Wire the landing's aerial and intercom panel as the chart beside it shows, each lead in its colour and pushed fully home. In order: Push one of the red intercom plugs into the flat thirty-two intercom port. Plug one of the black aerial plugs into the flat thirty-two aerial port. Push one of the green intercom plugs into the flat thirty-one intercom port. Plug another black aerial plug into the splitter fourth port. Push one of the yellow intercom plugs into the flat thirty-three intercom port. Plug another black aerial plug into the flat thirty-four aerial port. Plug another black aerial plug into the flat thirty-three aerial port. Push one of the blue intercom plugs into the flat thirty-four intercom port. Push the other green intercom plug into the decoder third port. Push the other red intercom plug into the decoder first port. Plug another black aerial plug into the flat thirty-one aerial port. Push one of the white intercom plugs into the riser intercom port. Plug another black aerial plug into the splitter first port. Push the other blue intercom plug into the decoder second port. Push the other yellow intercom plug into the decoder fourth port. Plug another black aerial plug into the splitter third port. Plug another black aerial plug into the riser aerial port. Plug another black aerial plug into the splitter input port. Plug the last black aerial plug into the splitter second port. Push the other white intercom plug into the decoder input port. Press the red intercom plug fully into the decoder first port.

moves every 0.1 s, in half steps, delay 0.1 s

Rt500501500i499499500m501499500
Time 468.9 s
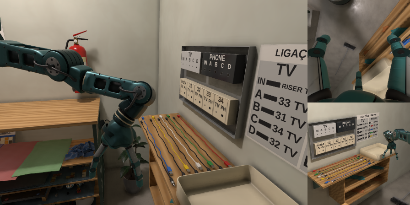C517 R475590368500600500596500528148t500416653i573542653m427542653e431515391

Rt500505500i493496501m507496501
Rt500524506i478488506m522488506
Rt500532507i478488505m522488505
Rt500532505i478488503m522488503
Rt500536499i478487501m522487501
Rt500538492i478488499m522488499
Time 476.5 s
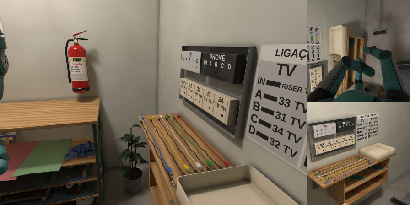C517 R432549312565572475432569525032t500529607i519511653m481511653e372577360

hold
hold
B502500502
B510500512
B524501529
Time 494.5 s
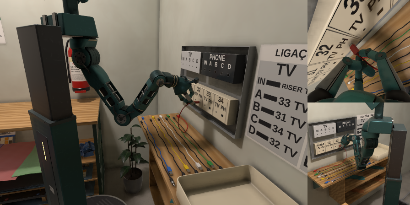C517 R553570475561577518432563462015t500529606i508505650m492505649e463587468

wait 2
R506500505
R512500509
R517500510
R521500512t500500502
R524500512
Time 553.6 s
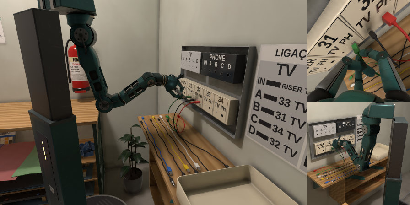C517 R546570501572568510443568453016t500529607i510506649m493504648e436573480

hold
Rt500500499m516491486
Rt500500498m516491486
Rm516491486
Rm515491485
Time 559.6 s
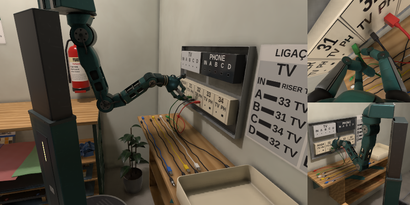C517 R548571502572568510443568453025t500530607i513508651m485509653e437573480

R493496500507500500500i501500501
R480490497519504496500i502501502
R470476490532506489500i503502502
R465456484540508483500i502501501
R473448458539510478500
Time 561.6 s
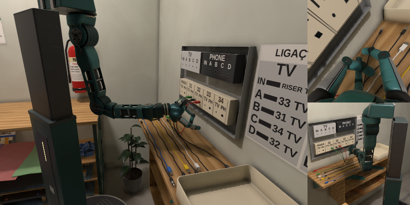C517 R554592443582551473443579477027t500530607i516509652m485509653e433574473

R515520456534548505500
R513520458532546509500
R511518462528540511500
R507516470525532514500
R504510482517522510500
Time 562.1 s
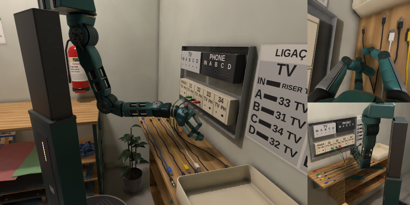C517 R556598432564566461437574522027t500530607i516509652m485509653e443571472

R502502493
hold
hold
hold
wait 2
Re500508500
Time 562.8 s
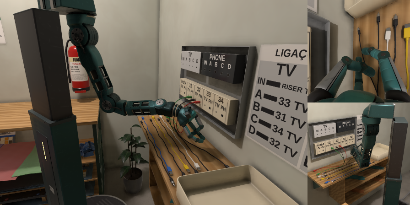C517 R556598432562568461437573527027t500530607i516509652m485509653e445571472

Re500518500
R499498498e502524499
Re502528499
R500498500e503532500
Re504536499
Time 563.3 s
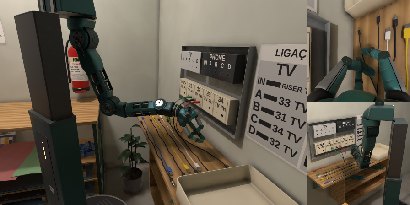C517 R556598431562568461437572527027t500530607i516509652m485509653e445577472

Re507538500
Re509538498
Re509538498
Re510538497
Re512538499
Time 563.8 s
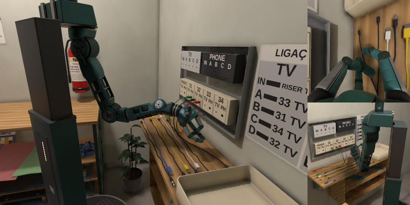C517 R556598431562568461437573527027t500530607i516509652m485509653e447587472

Re513538498
Re513536498
R500500500e513532498
Re512526499
Re509520498
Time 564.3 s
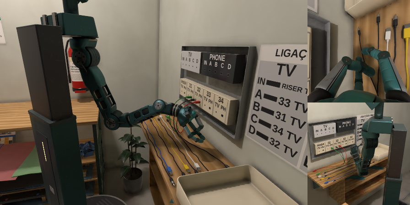C517 R556598431562568461437573527027t500530607i516509652m485509653e450596471

Re507514500
R500502500
hold
hold
hold
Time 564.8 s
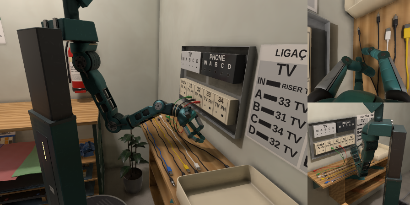C517 R556598431562568461437573527027t500530607i516509652m485509653e450598471

R510508490504508502500
R522518479507518502500
R532530463506528505500
R537538452506534505500
R542538446508536501500
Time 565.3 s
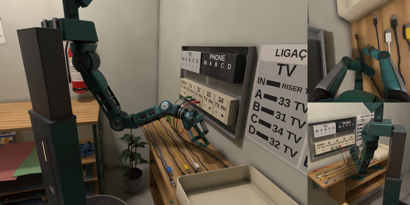C517 R562604424552572454441569542027t500530607i516509652m485509653e460593470

R543538448510536497500
R542534463508530497500
R544528482503520498500
R540520500499508496500
R532512509496500495500
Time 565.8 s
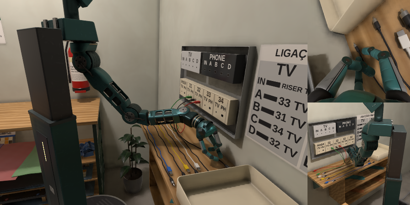C517 R573612416543573447454568557027t500530607i516509652m485509653e475582468

R518506507
hold
R500500500
hold
R502502499
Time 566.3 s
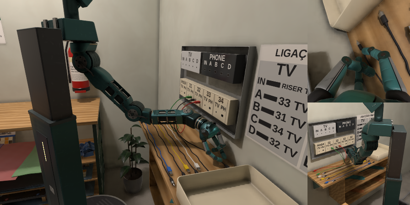C517 R575613417544572447454569556027t500530607i516509652m485509653e477580468

R508506491500502500500
R512510483
R512518483
R507526490499500498500
R504530495
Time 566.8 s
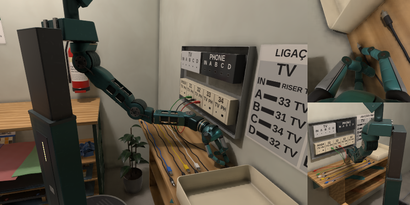C517 R578617413544572446455569556027t500530607i516509652m485509653e481576466

R500526500
R500514500
R498514501m499501501
Ri502501502m497502501
Ri503502502m496502502
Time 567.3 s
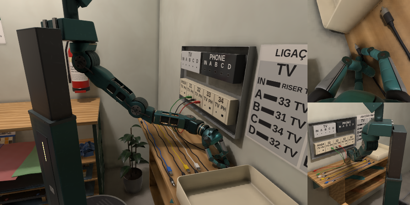C517 R578619413545571445456570555025t500530607i514508652m486508652e482575466

R498512501i505503503m495503502
Ri492495500m508496500
Ri484491492m516491491
hold
Ri492496495m509496495
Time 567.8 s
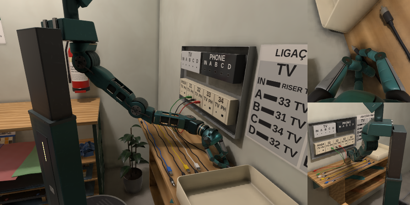C517 R578620413544571446455570556016t500530607i508505651m491505650e482575466

Ri493497496m508497496
Ri493497497m507497497
Rt500500499i494498497m507497497
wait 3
R498500501
R498492501
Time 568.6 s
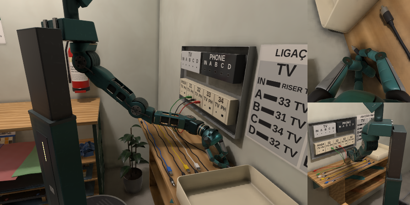C517 R578619413544571446455570556017t500530606i509505651m491505651e481575466

R496482501t500500501
R493474500
R485468496
R480466493
R474470492t500500498
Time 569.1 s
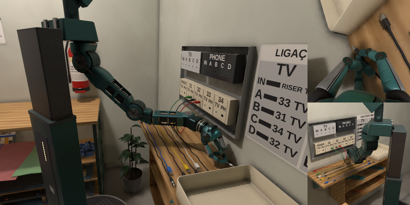C517 R575613413544572446455570556017t500529607i509505651m491505651e477580466

R472480493
R479490496
hold
hold
hold
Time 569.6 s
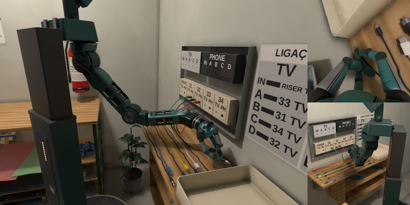C517 R571610412544572446455570556017t500530605i509505651m491505651e473583466

Rt500500502i490494495m510494495
R500498500i483490488m518490488
hold
hold
Rt500500498
Ri485491489
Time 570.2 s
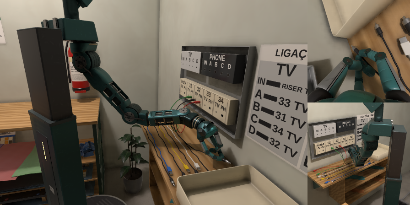C517 R571610412544572446455570556016t500530606i508505650m492505651e473583466

hold
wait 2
R487496500494494492500
R470490497486488481500
R449480498480482473500
R432468503476476468500
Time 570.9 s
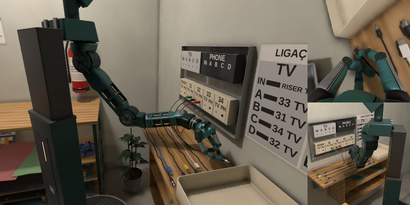C517 R568608411553564444458577548016t500530605i508504650m492505651e463591467

R420458513478468467500
R415450524480460467500
R418438534482454473500
R425432544486454478500
R445436544489462486500
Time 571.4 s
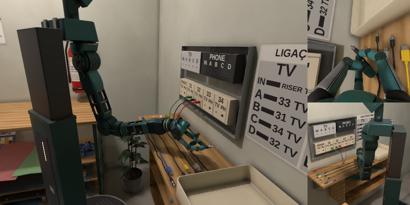C517 R548595418583537458470593521015t500530605i508504650m492505650e433603471

R464448539491470492500
R475456536494474495500
R476458535495474496500
R475446546492468499500
R472428566488458501500
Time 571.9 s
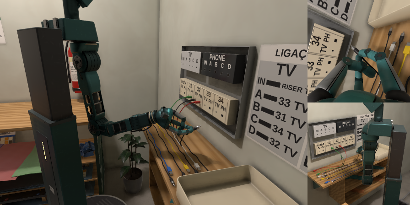C517 R540582429594529480472596507015t500530605i507504650m492505650e426604472

R476418581485452504500
R480414587480452507500
R488416587477454510500
R492414586474456512500
R497414590471460514500
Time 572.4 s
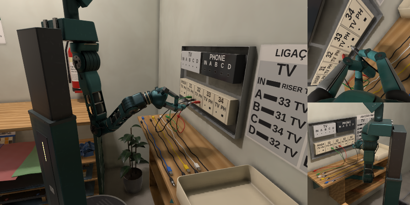C517 R534561451593535513469592478015t500530605i507504650m492505650e437601465

R504414592468466514500
R511414594468474514500
R516414598469482516500
R521418594475496516500
R523422588482510516500
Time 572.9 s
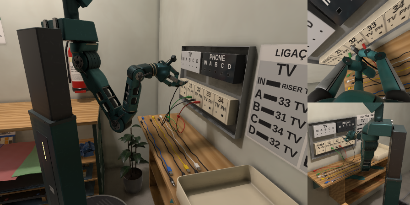C517 R537539476582552522465577447015t500530605i507504650m492505650e471584461

R522436573491522514500
R522452556500530513500
R522468536504536512500
R521478522505536514500
R517486512504532512500
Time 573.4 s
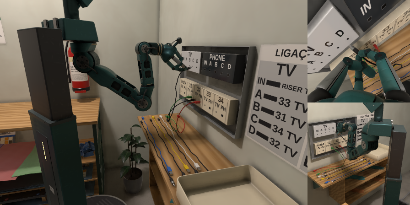C517 R543526490577564501443569455014t500530605i507504649m493504650e489566484

R512492509502526509500
R505496504501516504500
hold
R500498497500502500500
hold
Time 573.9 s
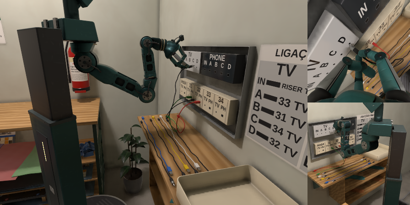C517 R545524492573568491433567466014t500530605i507504649m493504650e490563491

hold
hold
hold
hold
R500500500
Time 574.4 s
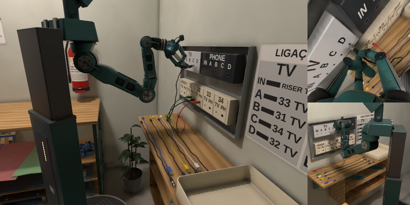C517 R545524492573568491433566466014t500530605i507504649m493504650e490563491

R503500500498502507500
R504500502498504514500
R504500502498506517500
R502500503498508517500
R502500503496508515500
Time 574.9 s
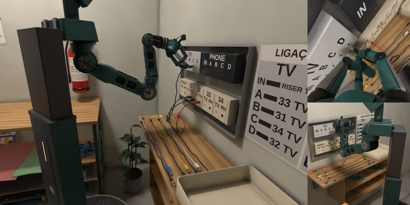C517 R545525492565575487426559468014t500530605i507504649m493504650e493557493

R502498503496506515500
R504498502496506518500
R504498502498506517500
R501498502497504510500
hold
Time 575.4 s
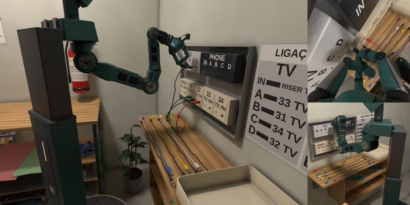C517 R546525492553583482417547471013t500530605i507504649m494504650e495551496

hold
hold
hold
hold
R501502502494498499500
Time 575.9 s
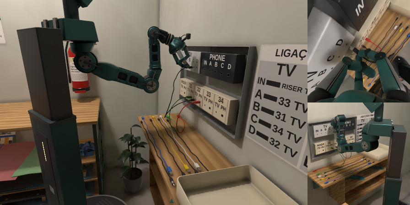C517 R546525492553583481416546471013t500530605i507504650m493504650e495551497

R502502503489498498500
R501502504487498500500
R501500504487498500500
R502500503
R506502501497500500500
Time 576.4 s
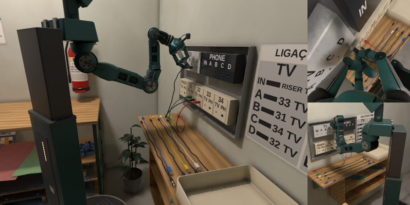C517 R546525493554580474417544465013t500530605i507504650m493504650e494552499

R508502501
R510500503
R510498503
R508498504
R508500501
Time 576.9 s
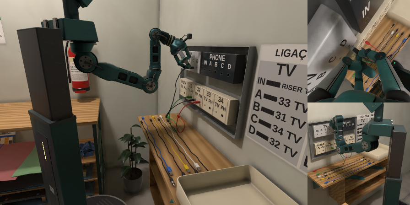C517 R548525493553580474417544465013t500530605i507504650m493504650e494552499

R508500501
hold
hold
hold
R512502499
R516502498
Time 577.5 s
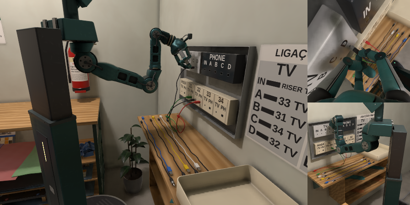C517 R549525493553581474417544465014t500530605i507504650m493504650e494552499

R520502500
R524502502t500500502
R524502502
R524500502
hold
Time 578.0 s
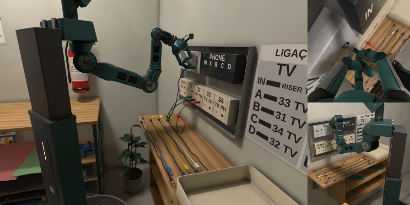C517 R550525493553581474417543465014t500530606i507504650m493504650e494551499

Rt500500499
Rt500500498
hold
hold
hold
